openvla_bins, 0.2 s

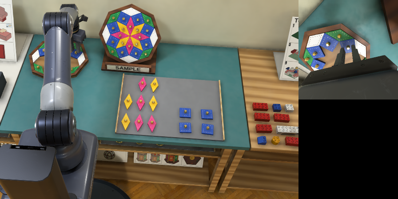R -358 -245 1754, -4 61 79, 94 29 -19, 22. Base. Camera 1296, 4 -61 -79

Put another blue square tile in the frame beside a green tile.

132 131 113 128 126 125 61 128 128 128
